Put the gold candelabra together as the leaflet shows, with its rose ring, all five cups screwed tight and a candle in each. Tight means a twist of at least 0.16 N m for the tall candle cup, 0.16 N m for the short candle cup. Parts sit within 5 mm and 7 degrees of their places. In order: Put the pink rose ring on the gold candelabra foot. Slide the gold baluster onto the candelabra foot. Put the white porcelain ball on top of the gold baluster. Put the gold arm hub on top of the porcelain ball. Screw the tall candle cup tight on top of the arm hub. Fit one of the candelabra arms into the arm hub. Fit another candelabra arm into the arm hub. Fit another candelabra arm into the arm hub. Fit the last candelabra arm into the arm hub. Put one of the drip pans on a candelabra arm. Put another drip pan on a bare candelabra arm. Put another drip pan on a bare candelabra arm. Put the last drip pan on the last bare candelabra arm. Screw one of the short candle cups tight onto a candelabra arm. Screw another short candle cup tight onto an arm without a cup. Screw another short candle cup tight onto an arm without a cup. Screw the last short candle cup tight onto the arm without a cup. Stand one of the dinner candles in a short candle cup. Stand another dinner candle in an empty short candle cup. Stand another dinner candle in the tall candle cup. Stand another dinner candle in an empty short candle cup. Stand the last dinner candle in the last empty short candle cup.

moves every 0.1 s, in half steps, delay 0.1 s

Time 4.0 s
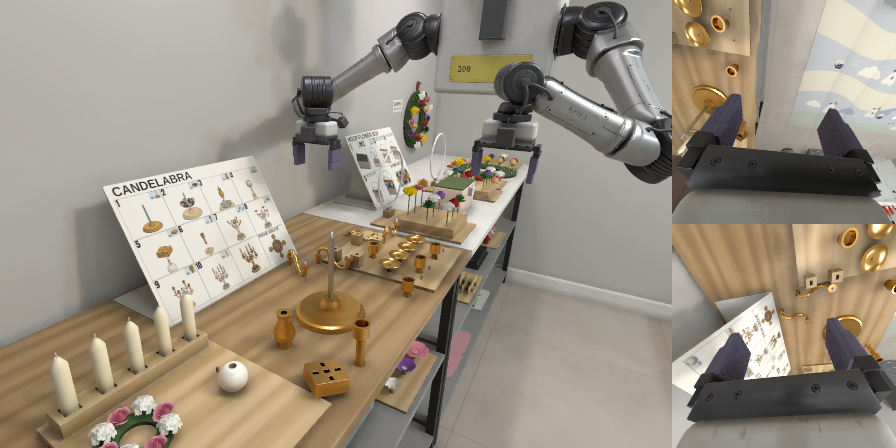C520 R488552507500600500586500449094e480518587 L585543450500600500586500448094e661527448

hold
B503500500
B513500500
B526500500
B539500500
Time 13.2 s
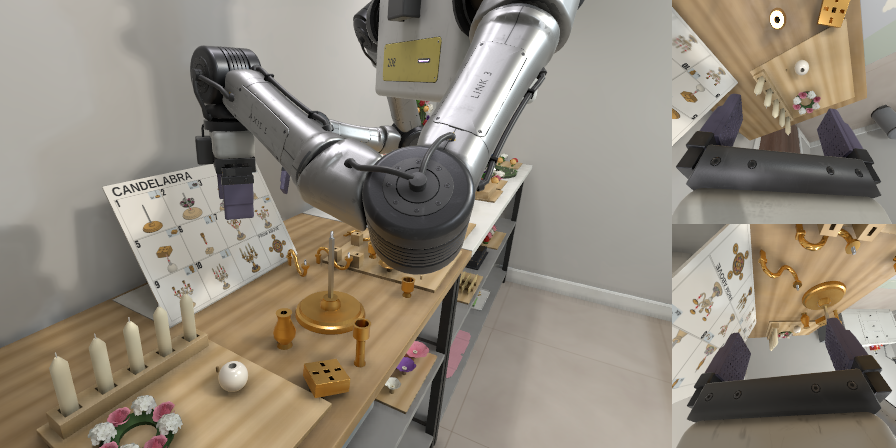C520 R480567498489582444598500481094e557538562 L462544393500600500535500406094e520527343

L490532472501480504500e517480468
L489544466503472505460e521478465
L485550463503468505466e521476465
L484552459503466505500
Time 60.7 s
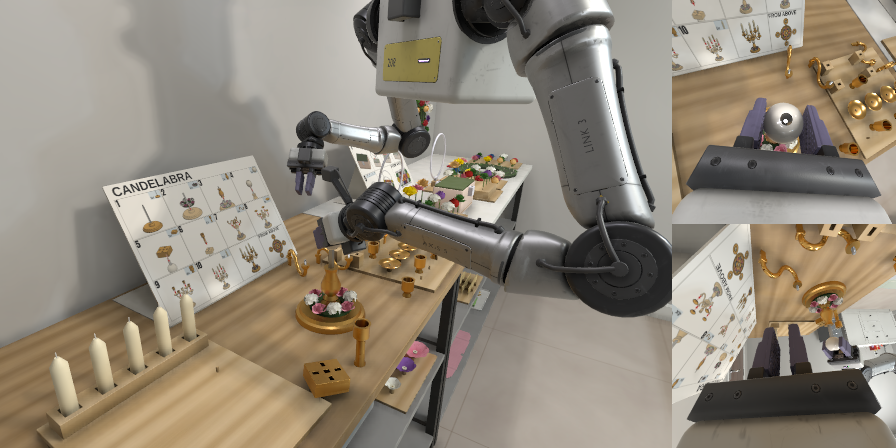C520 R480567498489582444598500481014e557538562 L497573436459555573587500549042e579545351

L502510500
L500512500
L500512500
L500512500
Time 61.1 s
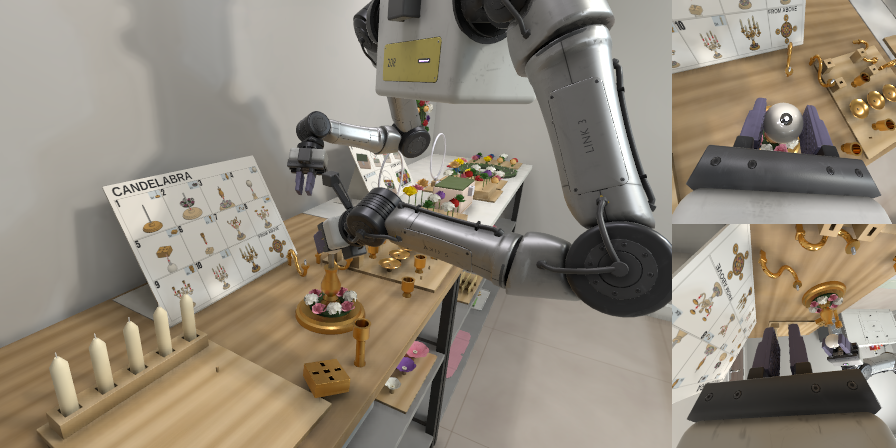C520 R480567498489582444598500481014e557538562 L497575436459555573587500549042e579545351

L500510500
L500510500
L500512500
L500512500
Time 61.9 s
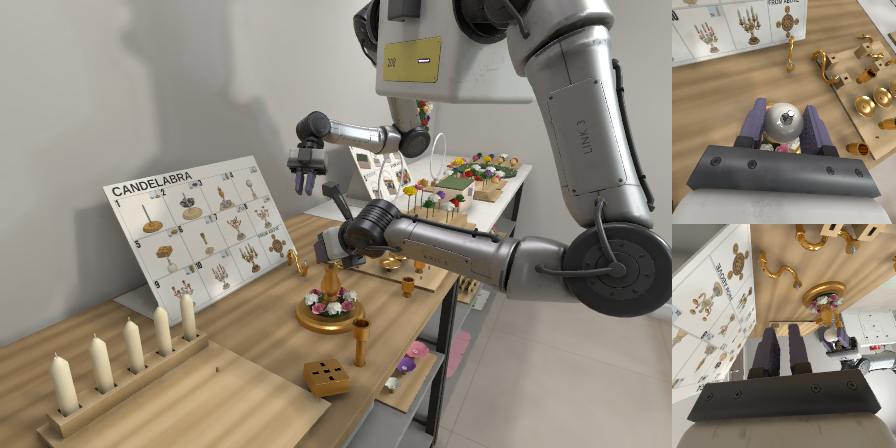C520 R480567498489582444598500481014e557538562 L497580436459555573587500549042e579545351

L500512500
L500512500
L500510498
L500510500
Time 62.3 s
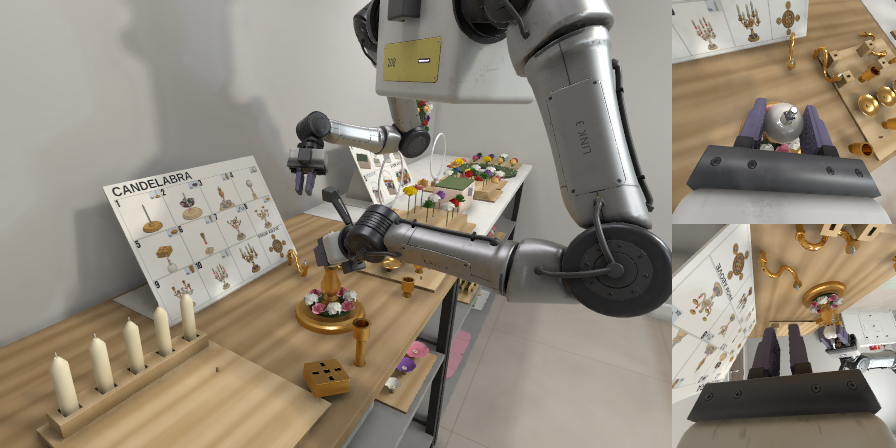C520 R480567498489582444598500481014e557538562 L497582436459555573587500549042e579546351

L500508500
L500506500
L500508500
L500500500
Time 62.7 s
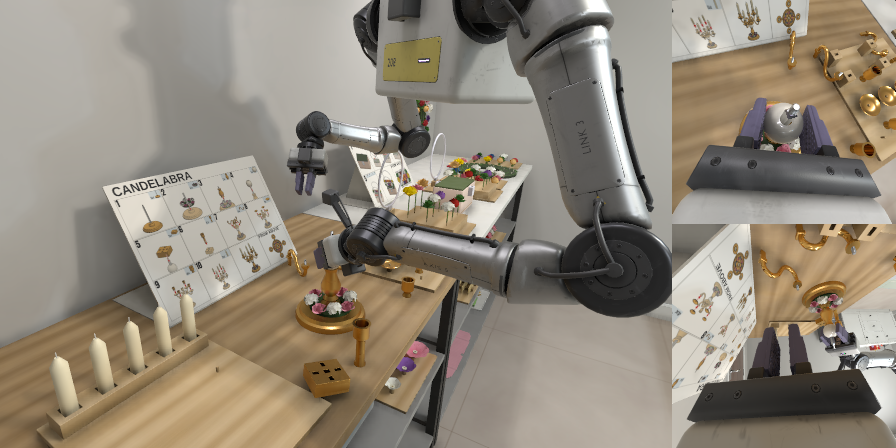C520 R480567498489582444598500481014e557538562 L497583436459554573587500549042e579545351

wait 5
L500500500500500500530
hold
hold
hold
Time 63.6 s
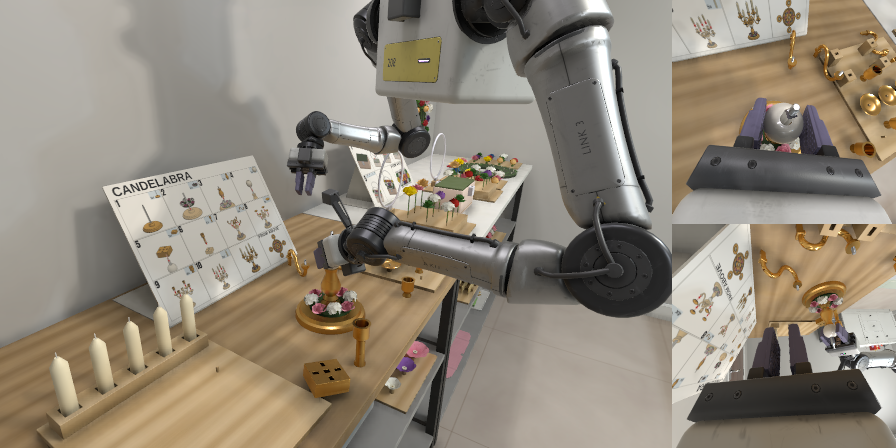C520 R480567498489582444598500481014e557538562 L497583436459555573587500549042e579546351

hold
hold
hold
hold
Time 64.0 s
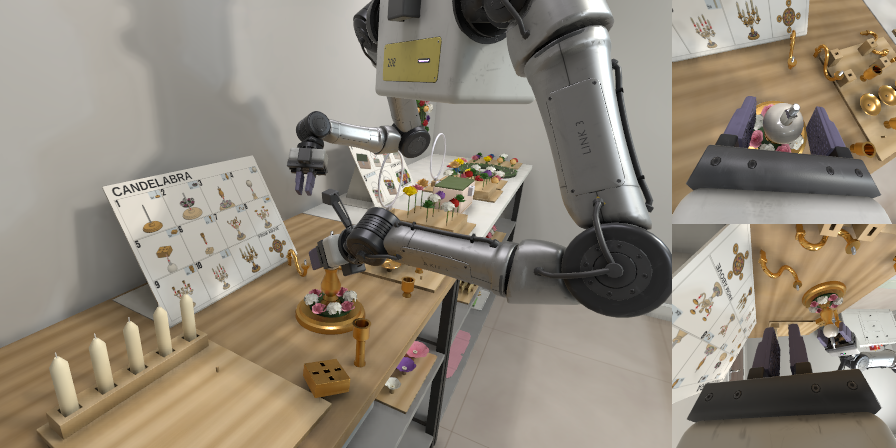C520 R480567498489582444598500481014e557538562 L497583436459555573587500549072e579546351

hold
hold
L505498495500500500496
L508494485
L517490468
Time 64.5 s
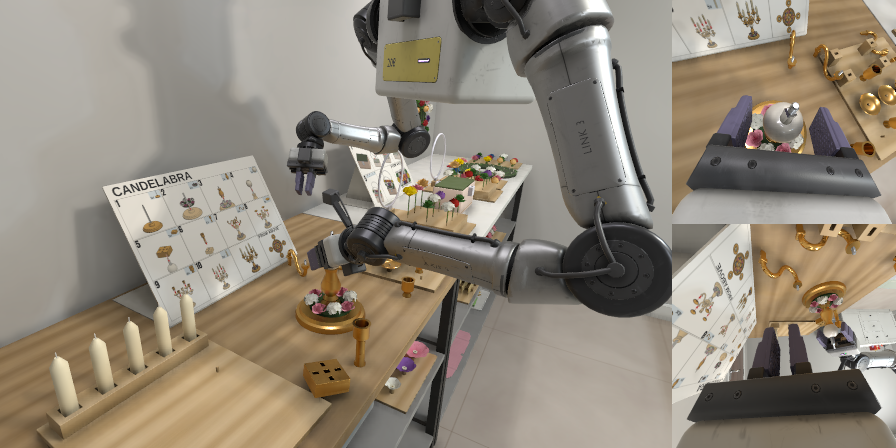C520 R480567498489582444598500481014e557538562 L498582435459555573587500549072e580545350

L525486455498500500506
L528484447490500497500
L528482447483500493500
L523484451475502490500
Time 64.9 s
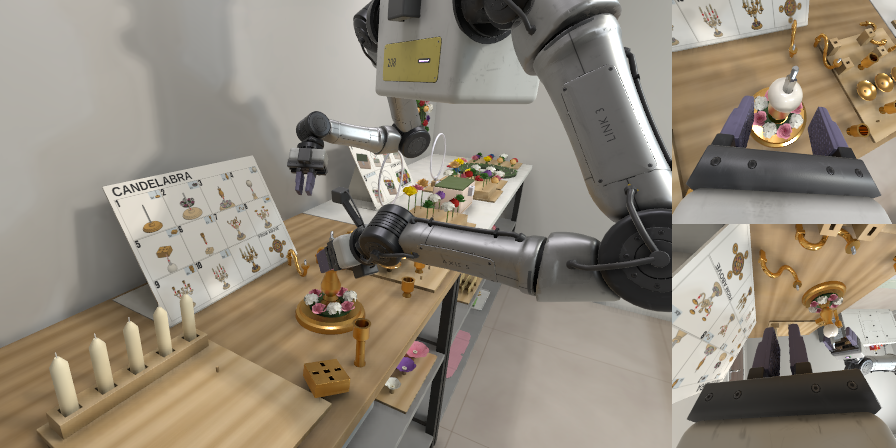C520 R480567498490582444598500481014e557538562 L503579425461560570587501549068e585538343

L519488454471502490500
L511492451467502489500
L504496448468502487500e487486480
L496502447468502487500
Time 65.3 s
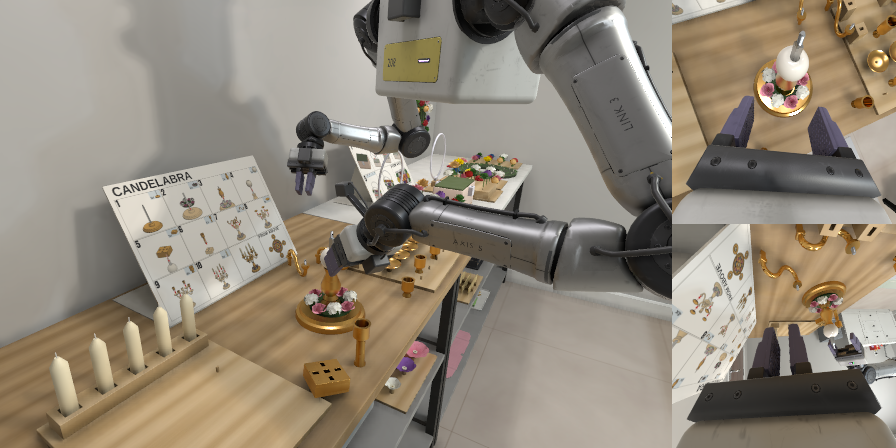C520 R480567498490582444598500481014e557538562 L506577415467576555588504547068e585534339

L488508446467502489500
L488510446467502489500
L488510444468500487500
L486508441468500487500
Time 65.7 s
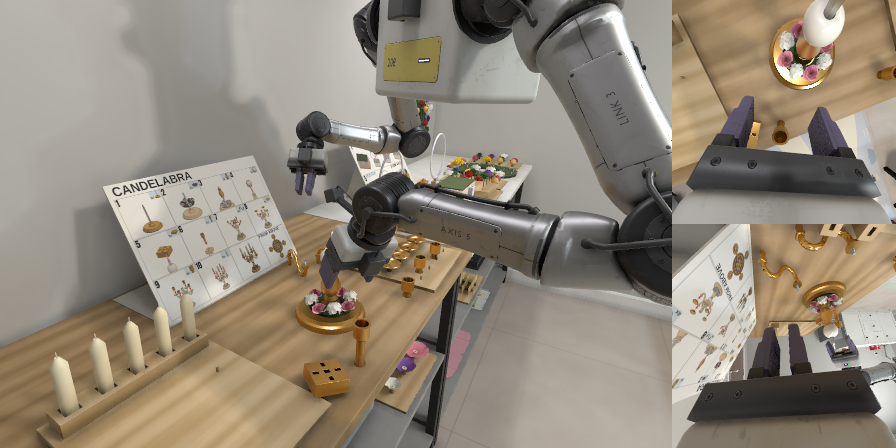C520 R480567498489582444598500481014e557538562 L504579403474589537589507545068e580534336

L486508443467502489500e466494487
L486508445469502489500
L486508443467502489500
L488508444468502487500
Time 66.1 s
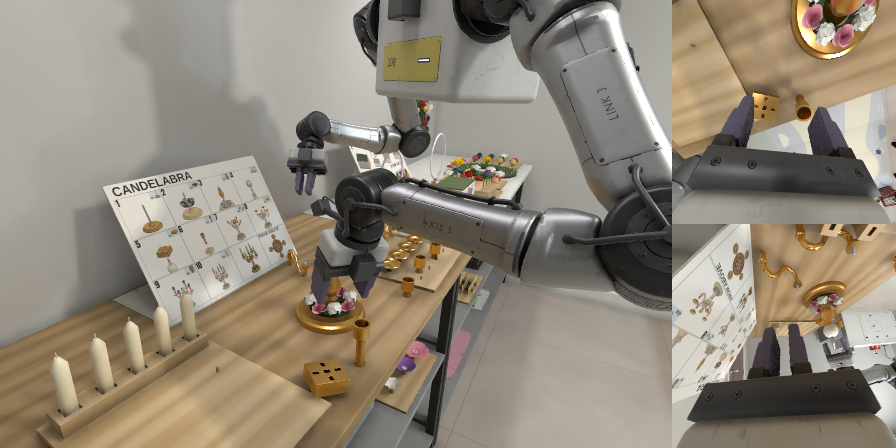C520 R480567498489582444598500481014e557538562 L501581392482597516590510542068e574533334

L488510446468502487500
L489514450468502487500
L490520456469502489500
L491538466479500493500
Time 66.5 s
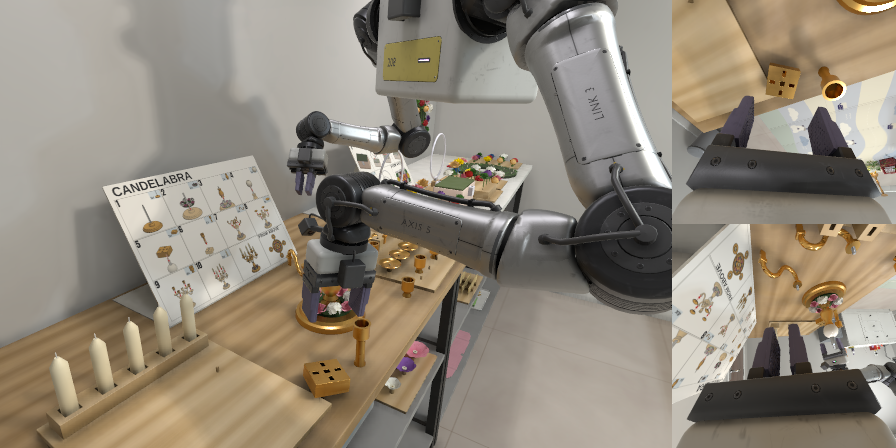C520 R480567498489582444598500481014e557538562 L499583381491599494592511538068e568533334

L494556475488500496500
L498562486e499508508
L501558494
L498542500
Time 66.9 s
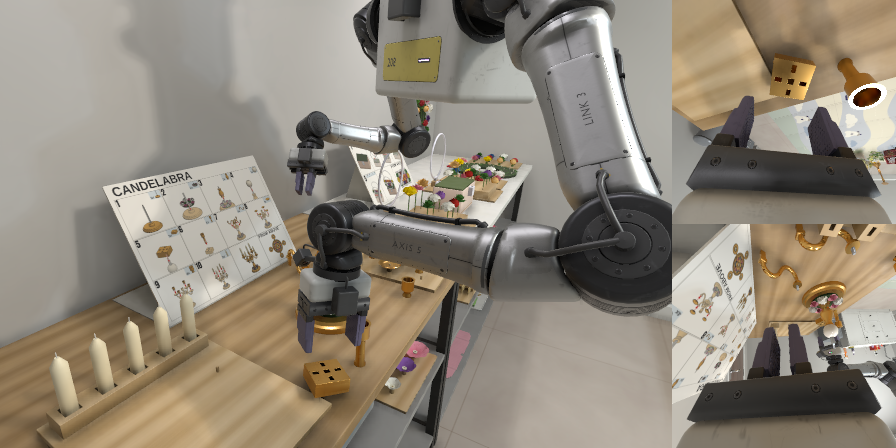C520 R480567498489582444598500481014e557538562 L498595378492599488592511538068e567535336

L500528502
L500512500
hold
hold
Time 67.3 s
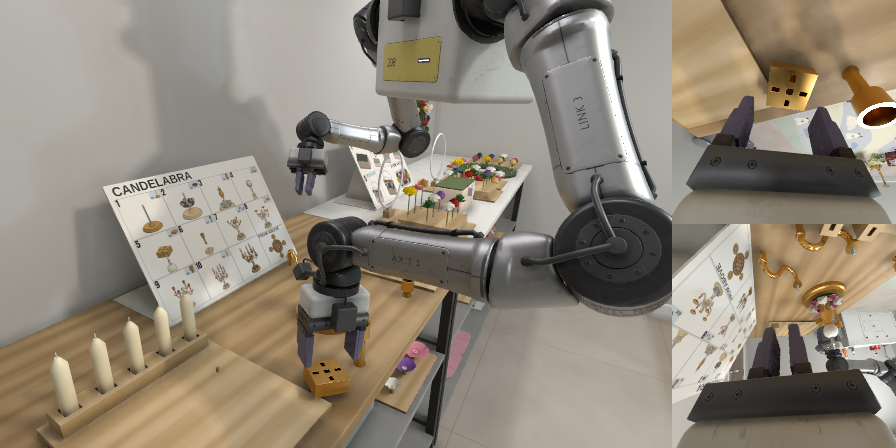C520 R480567498489582444598500481014e557538562 L498599378492599489592512538068e567536337

L500500500
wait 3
L500502500
L500506500
L500510500
L500512500
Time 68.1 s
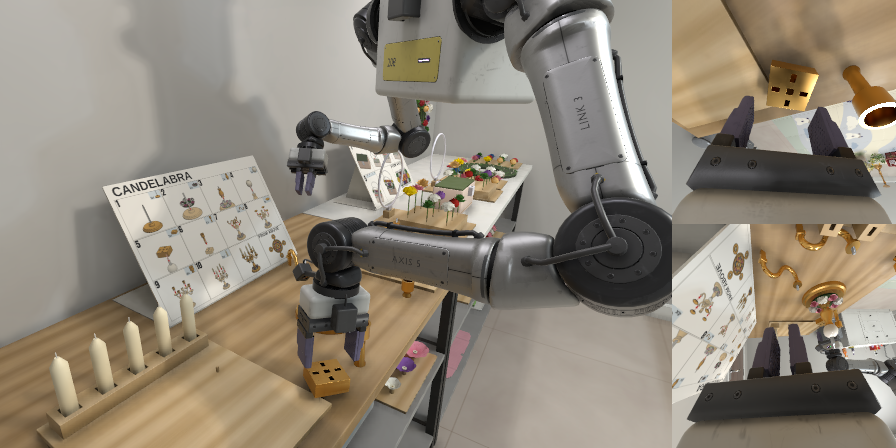C520 R480567498489582444598500481014e557538562 L498599378492599489592512538068e567537337

L502512500
L502512502
L502512502
L500512502
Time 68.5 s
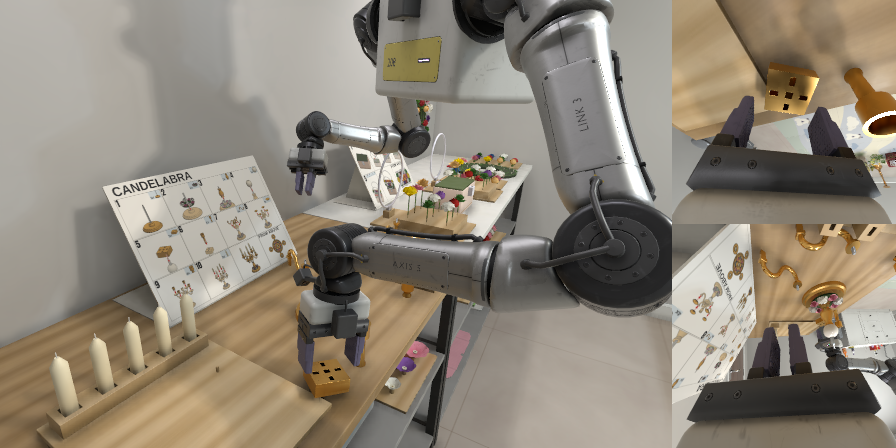C520 R480567498489582444598500481014e557538562 L498602378492599489592512538068e567537338

L500512500
L500512500
L500512500
L500512500
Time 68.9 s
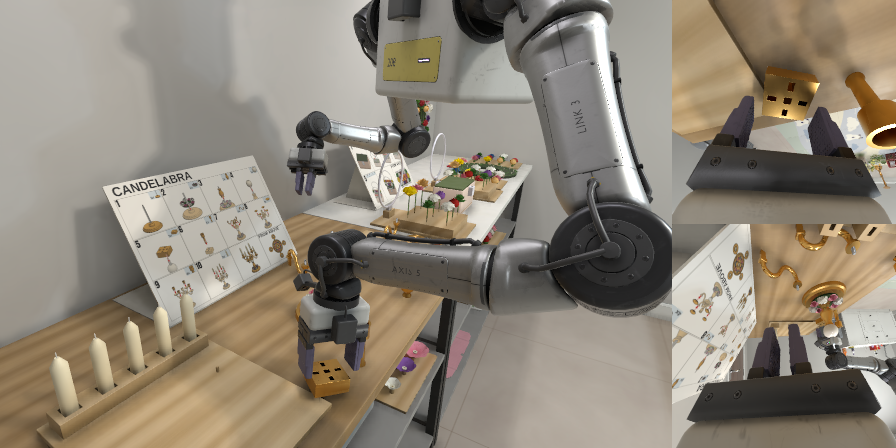C520 R480567498489582444598500481014e557538562 L498604378492599489592511538068e567538339

L500512500
L500512500
L500512500
L500512500
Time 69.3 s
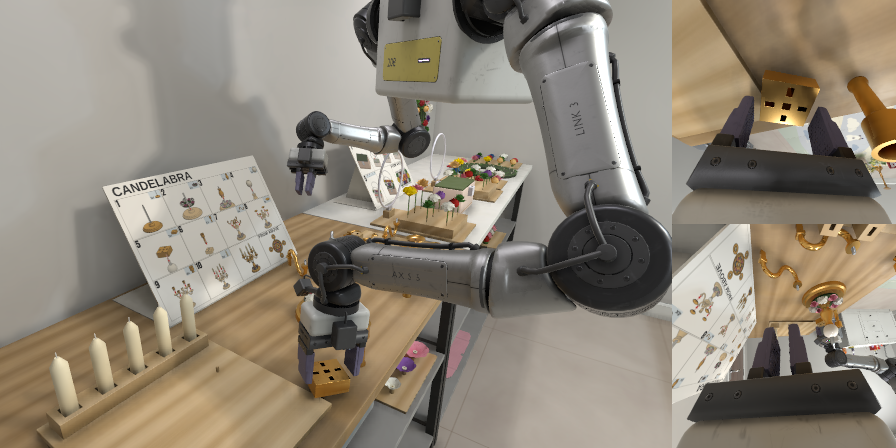C520 R480567498489582444598500481014e557538562 L498607378492599489592512538068e567539340

L500512500
L498512500
L498512498
L500512498
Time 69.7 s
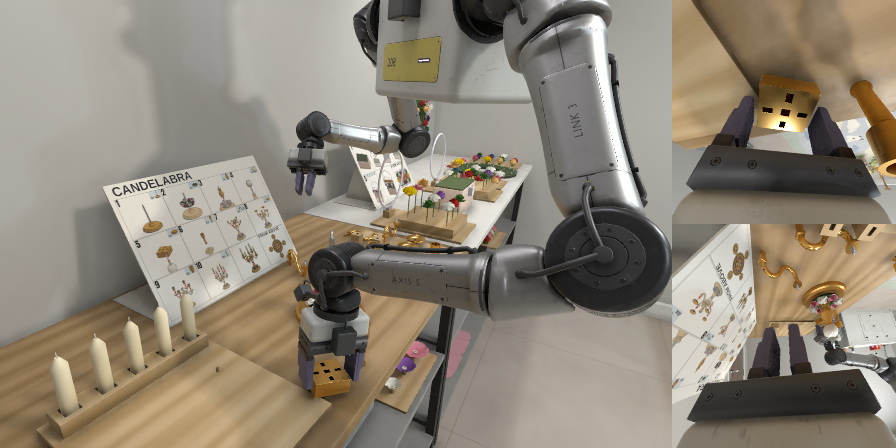C520 R480567498489582444598500481014e557538562 L498610378492599489592512538068e567540341

L500508498
L500506500
hold
hold
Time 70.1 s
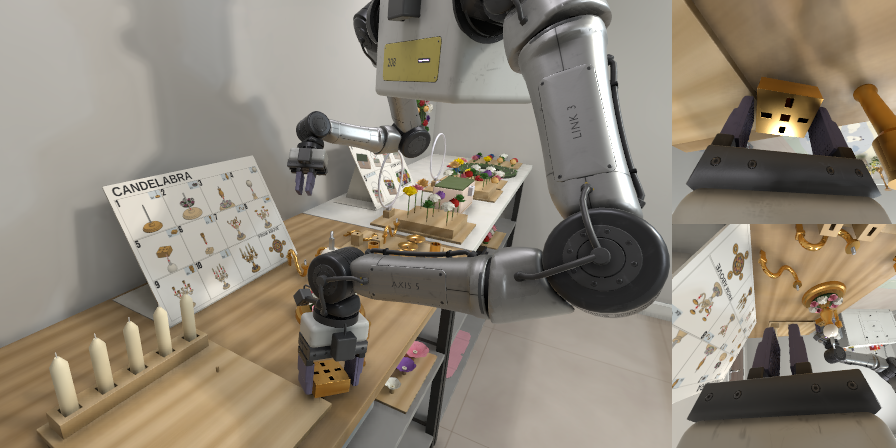C520 R480567498489582444598500481014e557538562 L498611378492599489592512538068e567540341

hold
L500500500500500500492
hold
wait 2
L500500500500500500492
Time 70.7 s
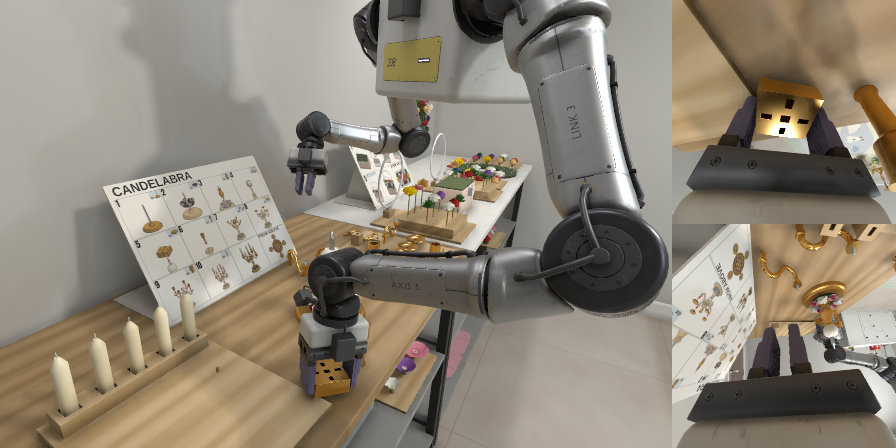C520 R480567498489582444598500481014e557538562 L498611378492599489592512538060e567540341

hold
hold
hold
L500500500500500500492
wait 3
L500494500e495496493
L500484500
L498468500
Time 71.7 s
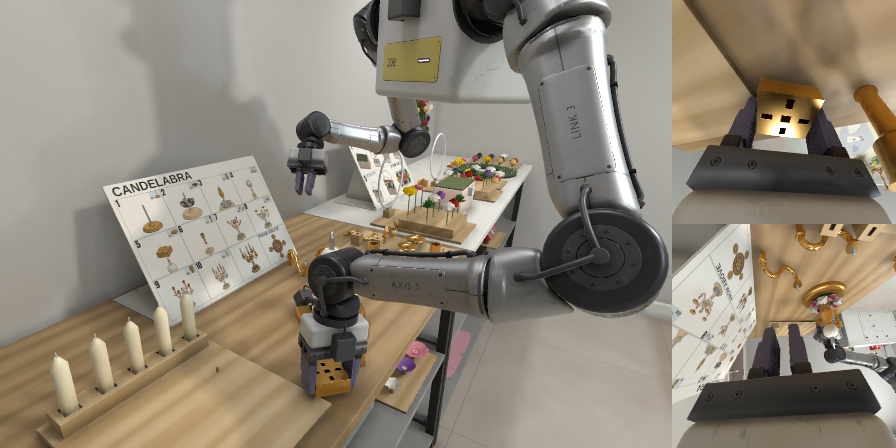C520 R480567498490582444598500481014e557538562 L498611378492599488592512538058e567539340

L500454500
L500440500
L498432502
L495430507e490486484
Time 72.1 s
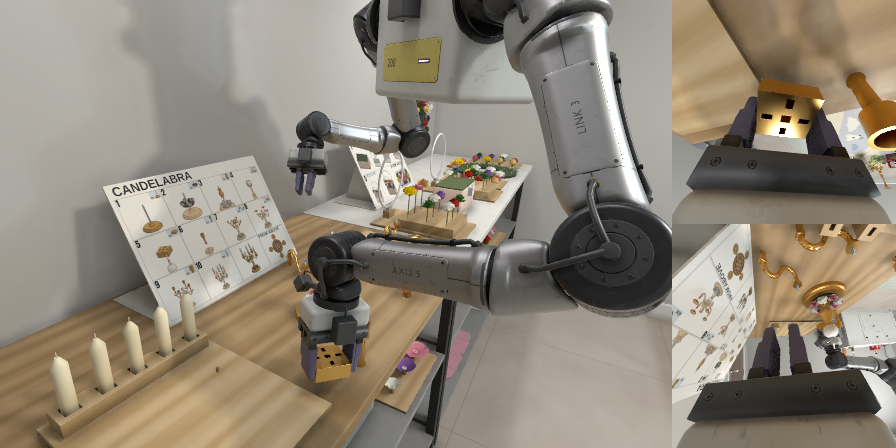C520 R480567498490582444598500481014e557538562 L498601378492599489592512538058e567537337

L493434517500504500500
L494438525500514498500
L495442534501526496500
L492448541503530496500
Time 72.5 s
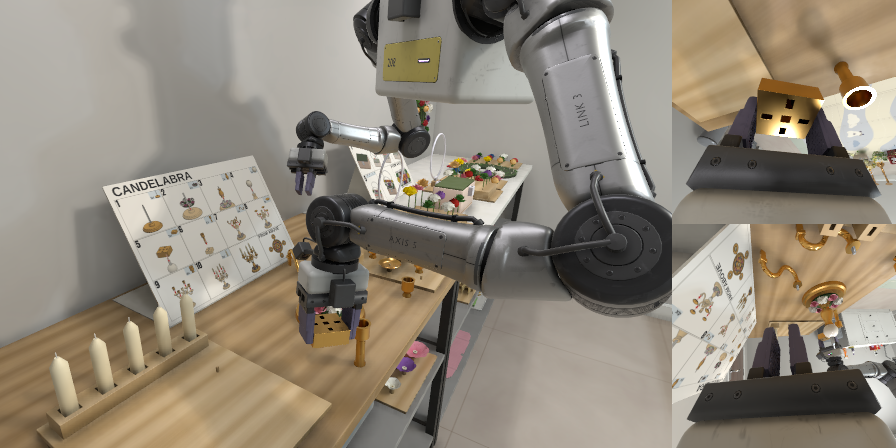C520 R480567498489582444598500481014e557538562 L497587382492599489594511532058e564535336

L491452547503532496500
L490452551503530496500e454504507
L490452551503530494500
L491452549503530494500
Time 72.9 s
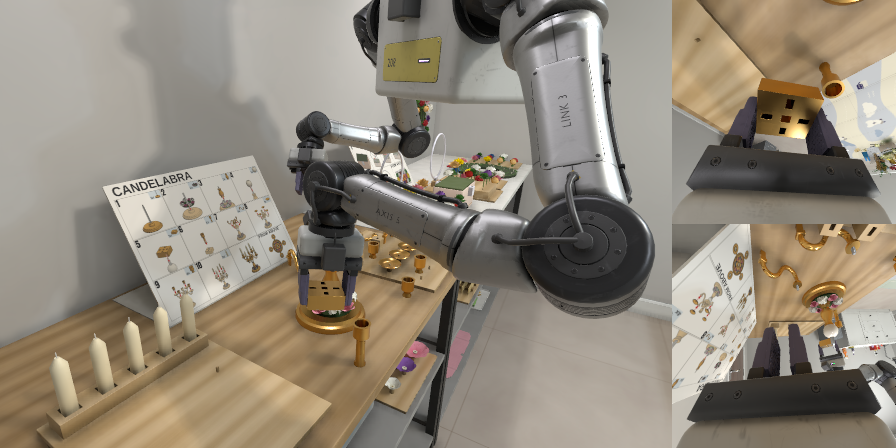C520 R480567498489582444598500481014e557538562 L495577391493599492599508510058e555536337

L493454549503532496500
L492456551503532496500
L494460556503532496500
L495466560503532496500e440504526
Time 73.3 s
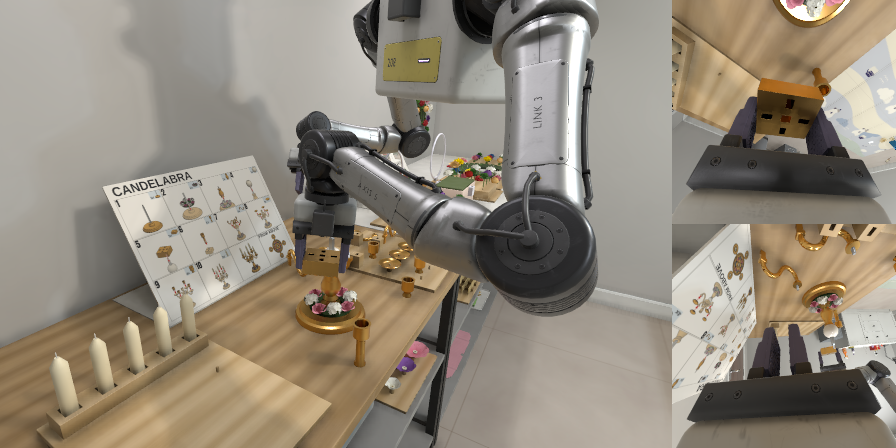C520 R480567498489582444598500481014e557538562 L494568401494600495599505488058e545538342

L501472563503532496500e427490518
L503480565503534494500e419480512
L506488568503532494500e417476516
L508496568503532496500e418474520
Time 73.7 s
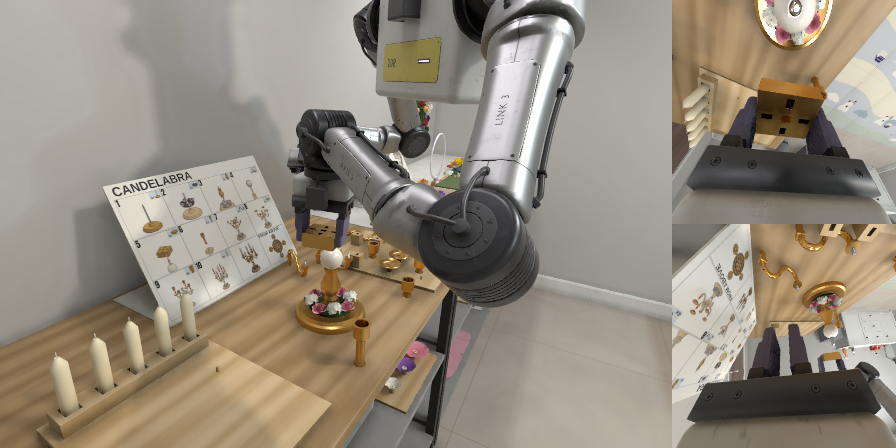C520 R480567498489582444598500481014e557538562 L494563414497600498594502465058e530535345

L510500566503530496500e424476525
L511500560503528496500e441486532
L510500554503524496500e451490533
L508502540503516496500e462488525
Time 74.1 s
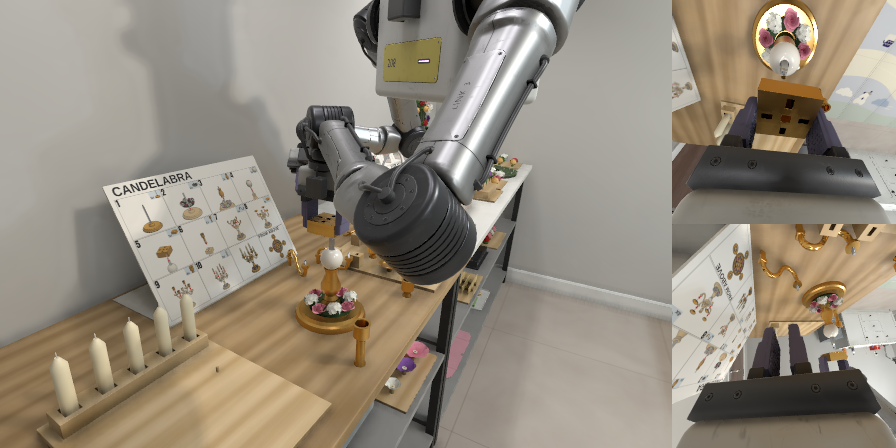C520 R480567498489582444598500481014e557538562 L496563428499600499584501446058e517532351

L505502523500510498500
L503500510e485492506
hold
hold
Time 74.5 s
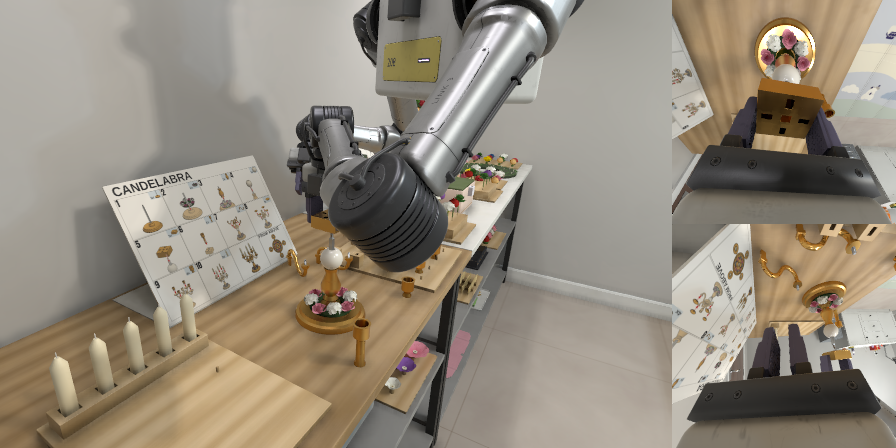C520 R480567498490582444598500481014e557538562 L497564432500600500581500441058e513530353

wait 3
L498500500
L498502498
L498504498
L500506498502500498500
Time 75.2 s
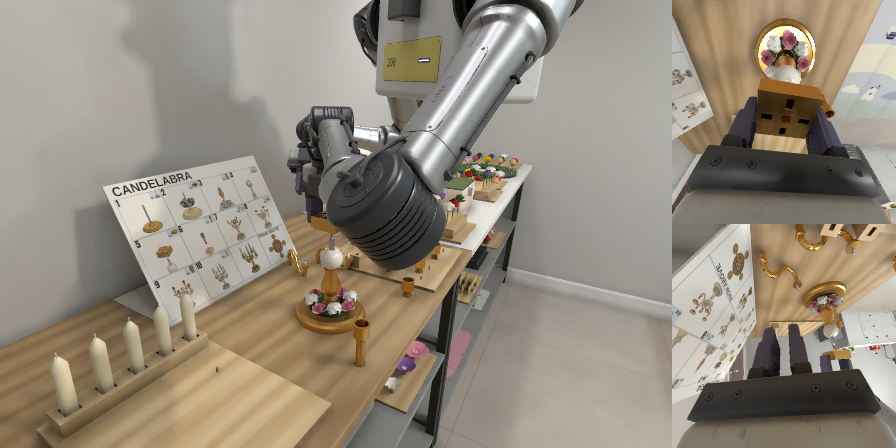C520 R480567498489582444598500481014e557538562 L497564432500600500581500441058e513530353

L500508498
L500508498
L500508498
L500508500
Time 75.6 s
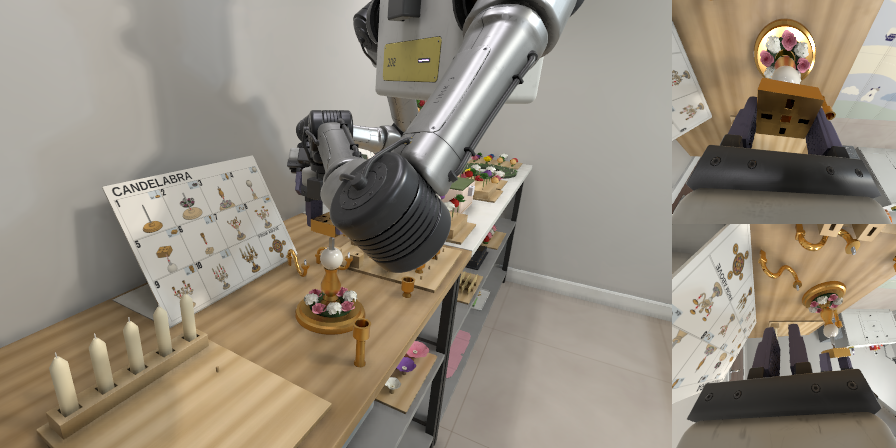C520 R480567498489582444598500481014e557538562 L497566432500600501581500441058e514531352

L500508500
L500508500
L500508500
L500508500
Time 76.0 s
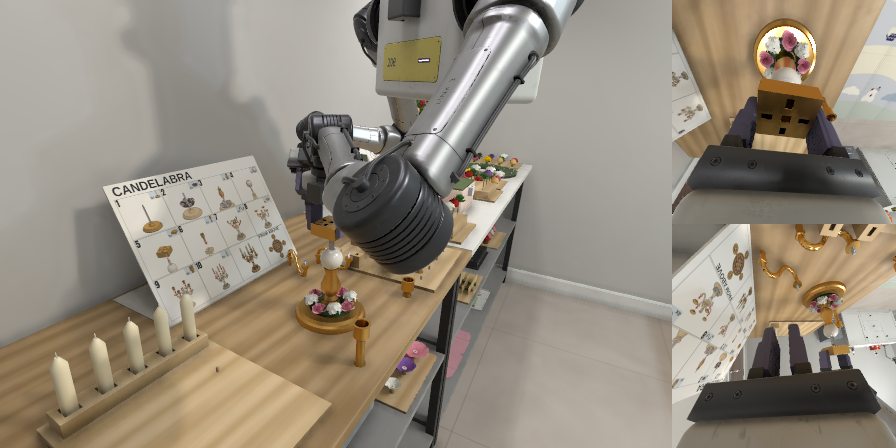C520 R480567498489582444598500481014e557538562 L497568432500600501581500441058e515531352

L500510500
L500510500
L500508500
L500506500
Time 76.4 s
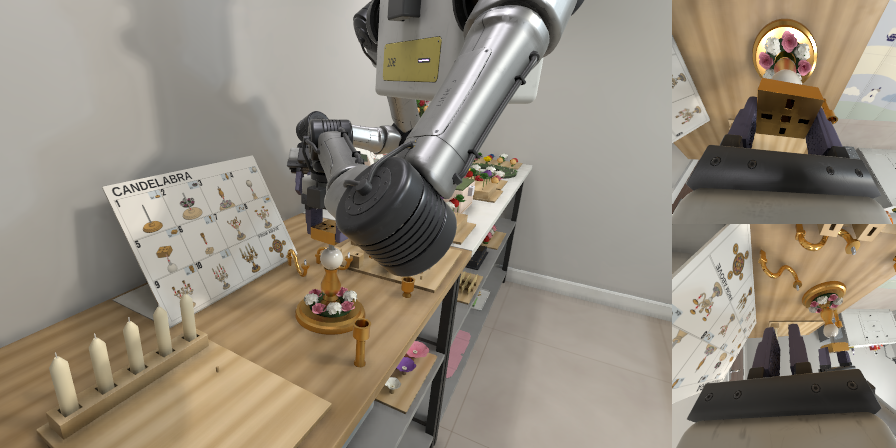C520 R480567498489582444598500481014e557538562 L497570432501600501581500441058e516532352

L500508500
L500508500
L500508500
L500508500
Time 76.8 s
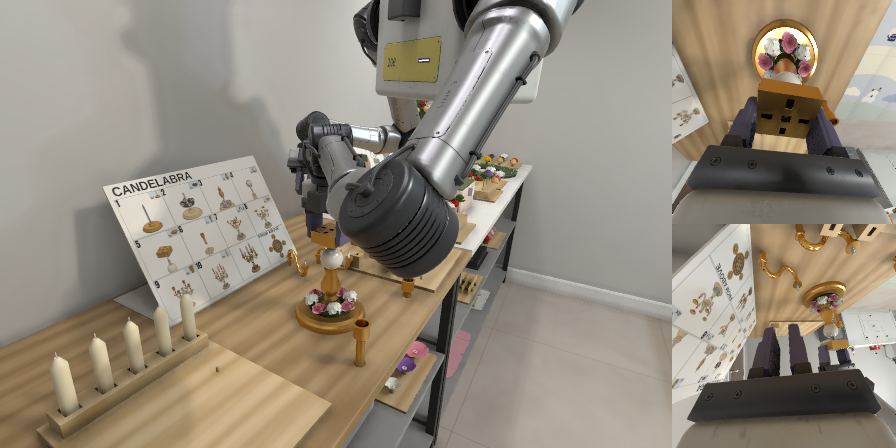C520 R480567498489582444598500481014e557538562 L497572432500600501581500441058e516533352

L500508500
L500508500
L500508500
L500508500
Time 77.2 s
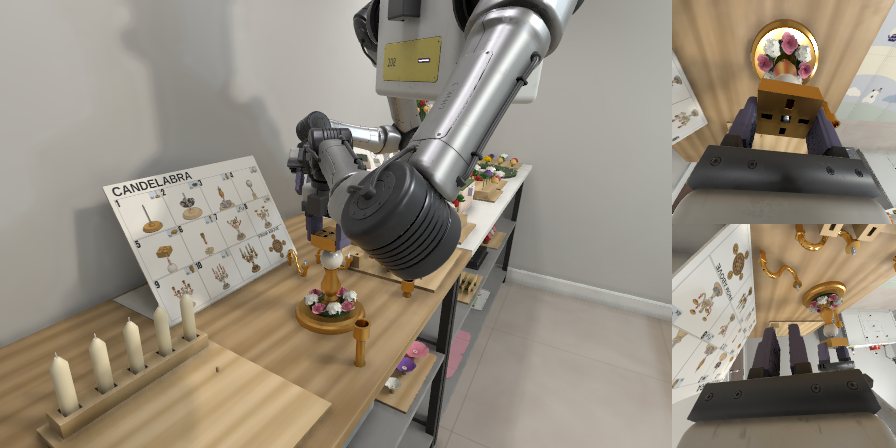C520 R480567498489582444598500481014e557538562 L497574432501600501581500441058e517533352

L500506500
L500504500
L500504500
hold
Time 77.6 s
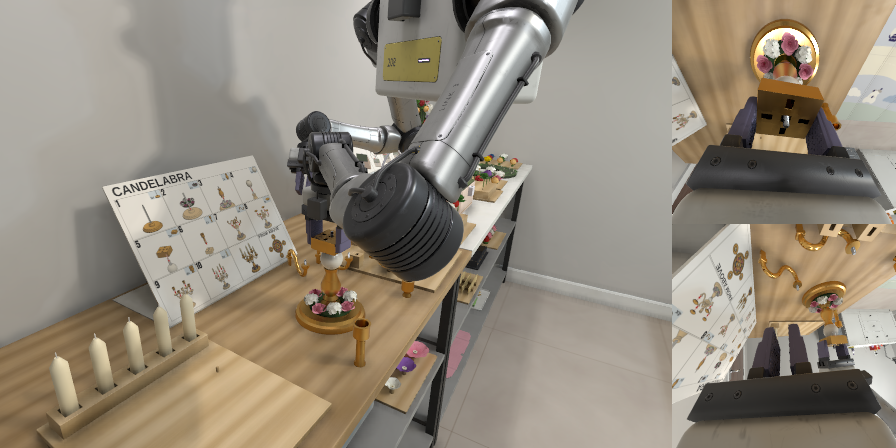C520 R480567498489582444598500481014e557538562 L497575432500600501581500441058e517533352

hold
L500502500500500500515
L500502500500500500510
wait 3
L500500500
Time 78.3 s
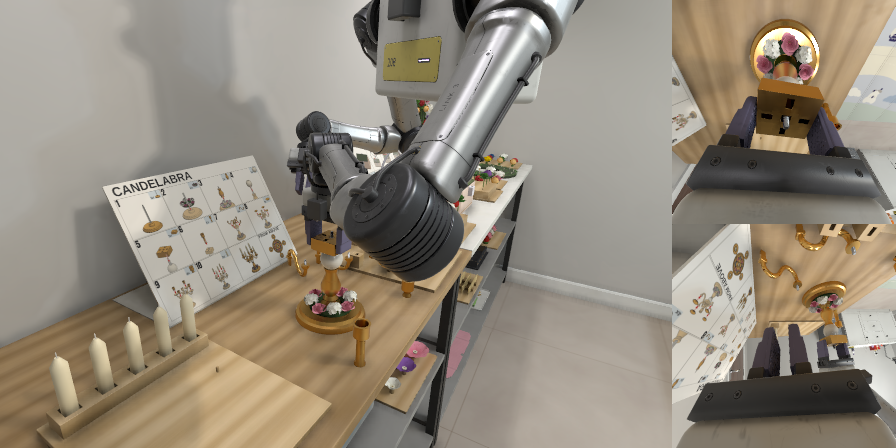C520 R480567498489582444598500481014e557538562 L497575432500600501581500441068e518534352

hold
hold
L500492500
L500484500
L500468500e484488498
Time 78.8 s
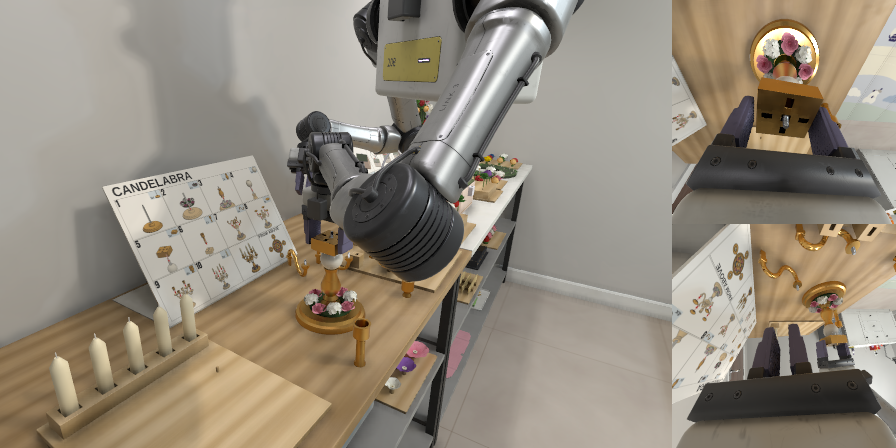C520 R480567498489582444598500481014e557538562 L497574432500600501581500441068e517533352

L501456496
L505452481
L513460464
L522482447
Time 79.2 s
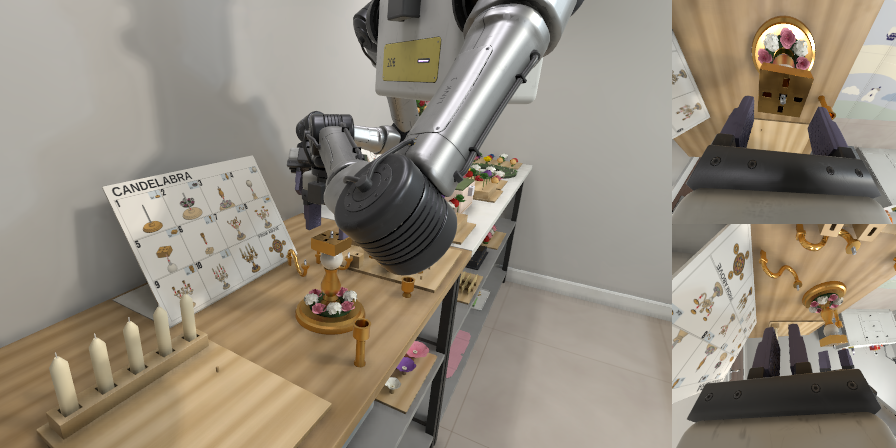C520 R480567498489582444598500481014e557538562 L498565428500600501581500441068e516530349

L525504439
L526514435
L526514435e551472439
L526514433
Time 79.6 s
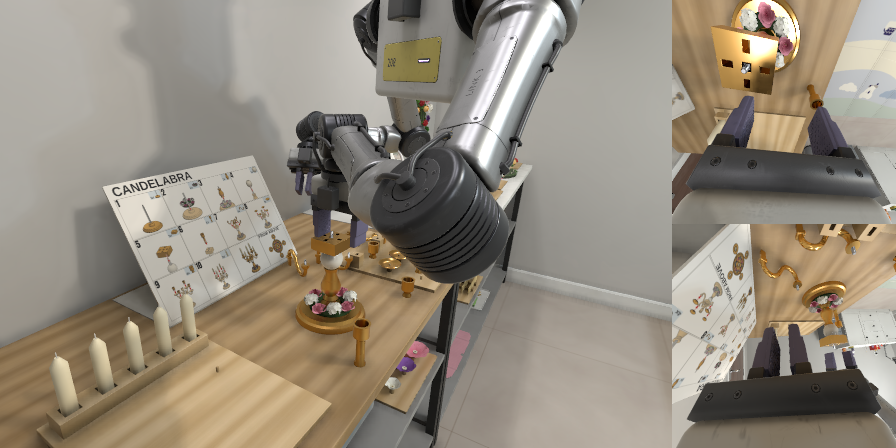C520 R480567498490582444598500481014e557538562 L503567415500600501581500441068e526525337

L526516433
L526520435
L523526441
L520538448
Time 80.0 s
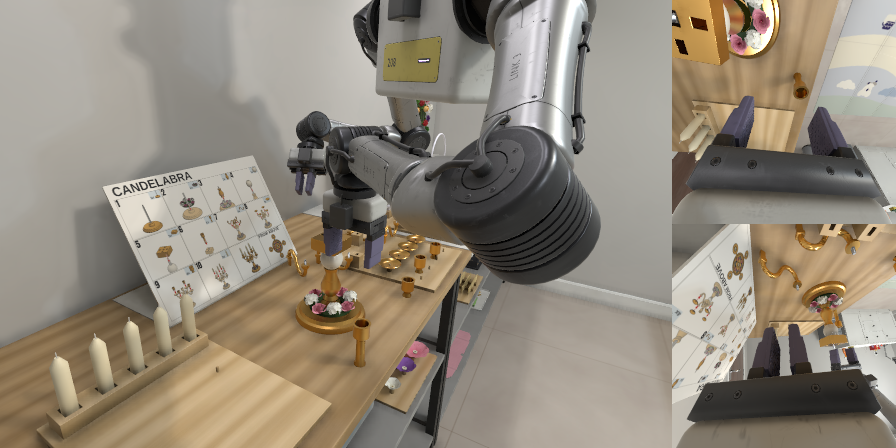C520 R480567498490582444598500481014e557538562 L508571402500600501581500441068e538519326

L516552458e542486478
L512562471
L507564481
L506562489
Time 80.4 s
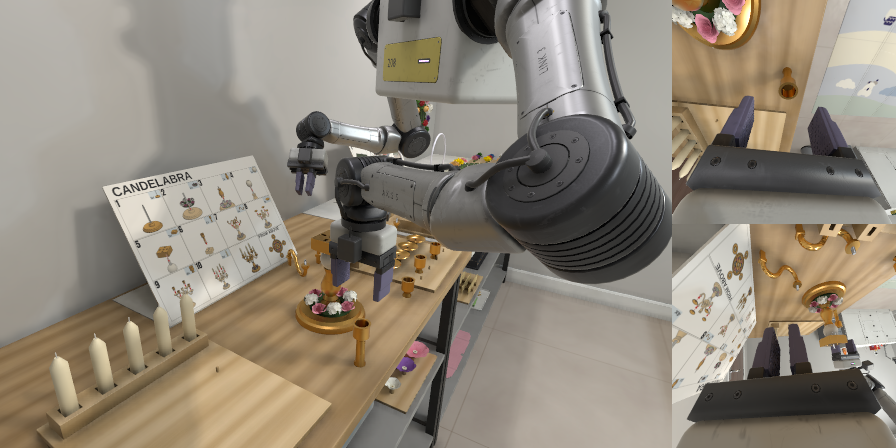C520 R480567498489582444598500481014e557538562 L511582395501600501581500441068e546519323

L503554490
L503538494
L501522496500500502500
L500510498
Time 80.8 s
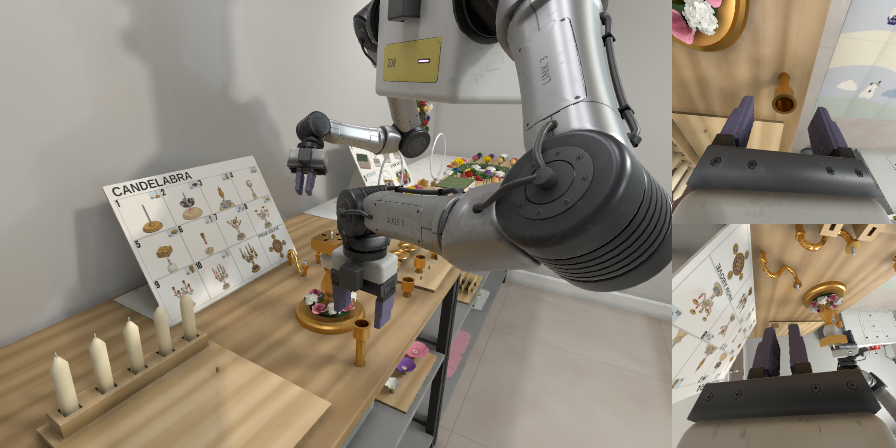C520 R480567498489582444598500481014e557538562 L512591394500600500581500441068e548521324

hold
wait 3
L500502502500500500492
L500506502
L502512502
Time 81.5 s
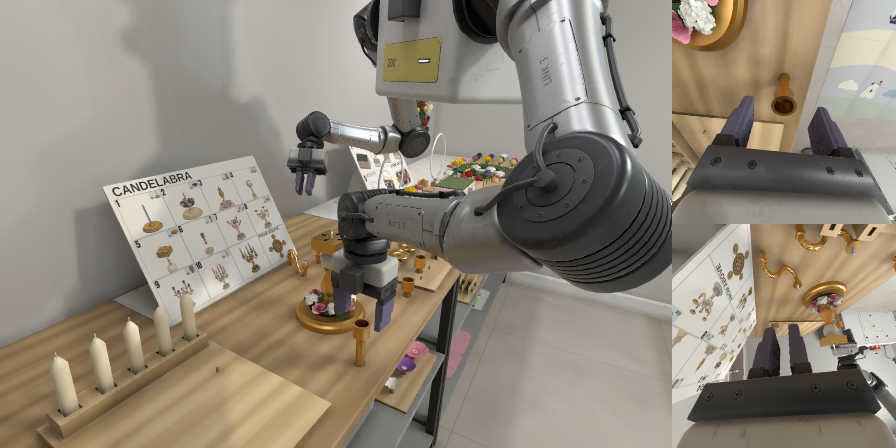C520 R480567498489582444598500481014e557538562 L512592394500600500581500441068e548521325

L502518500e493502503
L500522500498500500492
L498524500
L502526502500500500492
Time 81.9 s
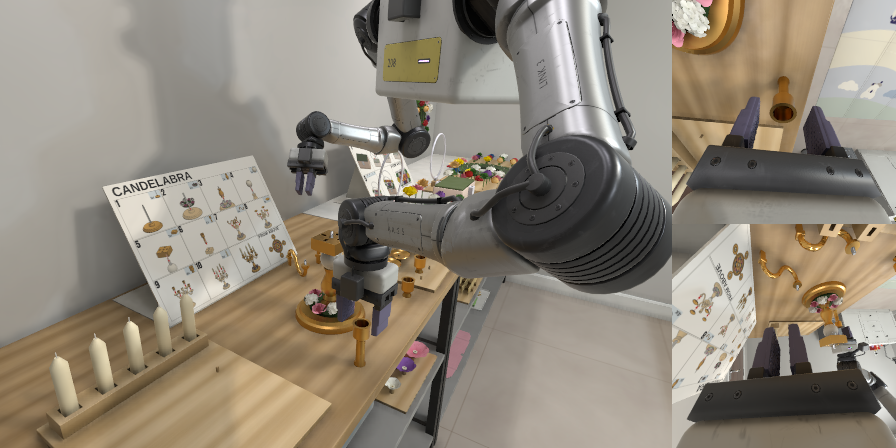C520 R480567498489582444598500481014e557538562 L512595394500600500581500441052e547522326

L502526500
L500524498
L498520500
L500514500
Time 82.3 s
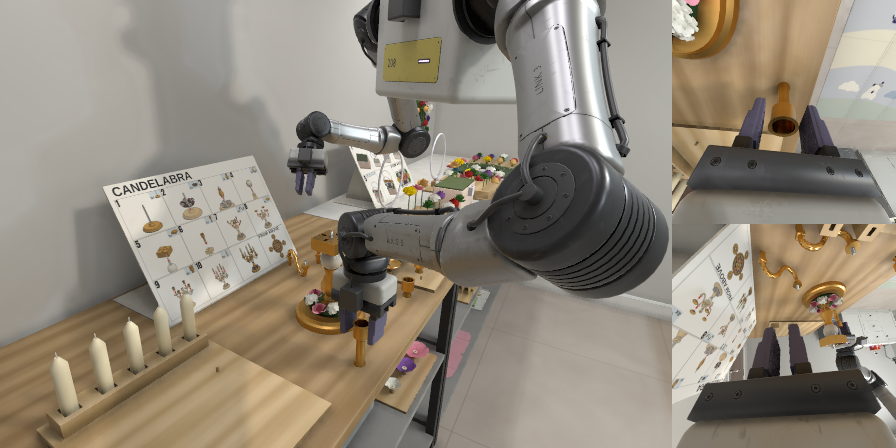C520 R480567498489582444598500481014e557538562 L512600394500600500581500441044e547524327

L500510500
hold
hold
hold
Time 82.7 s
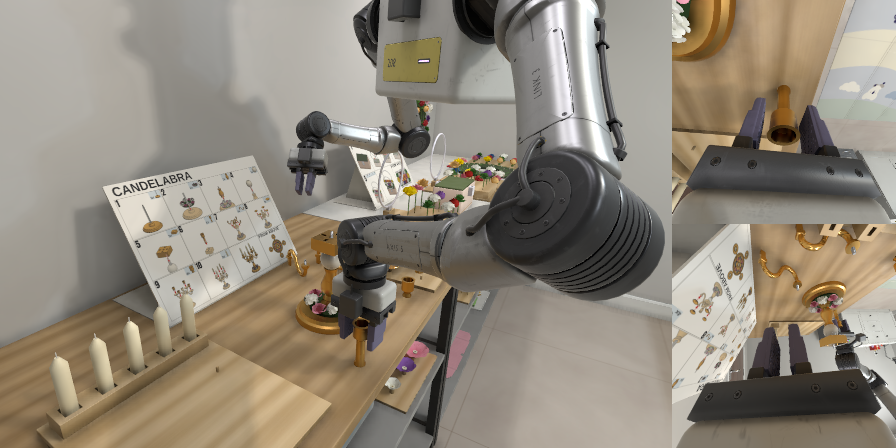C520 R480567498489582444598500481014e557538562 L512602394500600500581500441044e547525328

hold
hold
hold
L498500498
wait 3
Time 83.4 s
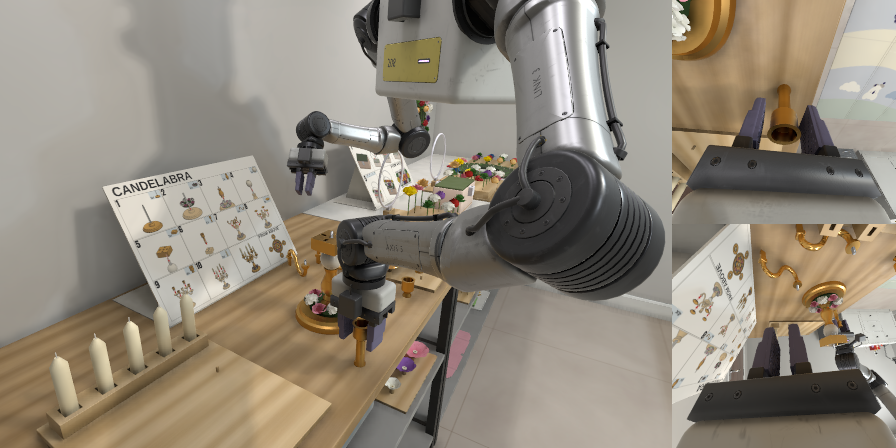C520 R480567498489582444598500481014e557538562 L512602394500600500581500441044e547525327

hold
hold
L500500500500500500492
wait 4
L500500500500500500492
hold
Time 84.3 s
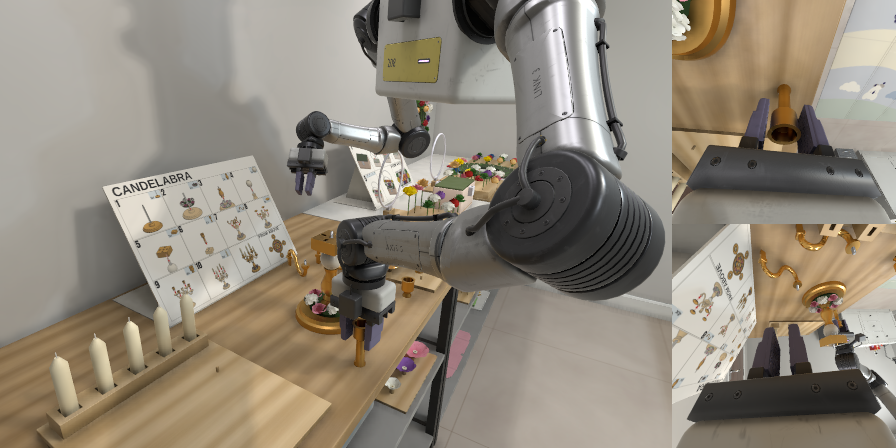C520 R480567498489582444598500481014e557538562 L512602394500600500581500441032e547525327

L500500500500500500492
hold
hold
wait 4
L500492500
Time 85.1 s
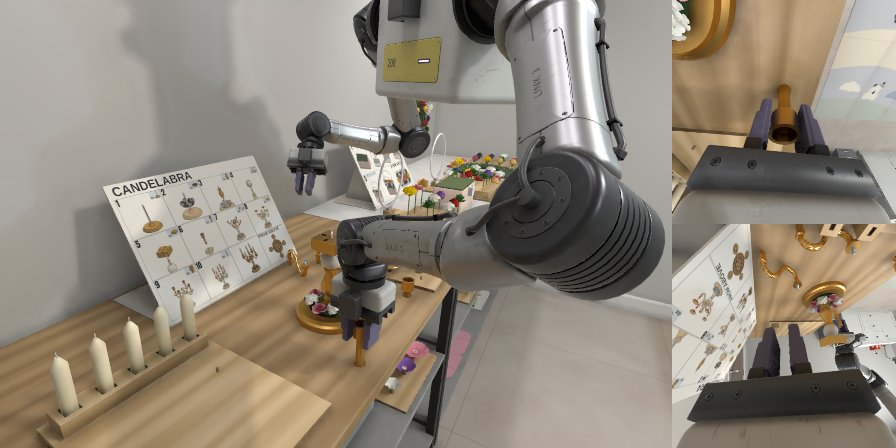C520 R480567498489582444598500481014e557538562 L512602394500600500581500441030e547525327

L502484500
L500468500
L500454500
L500440500
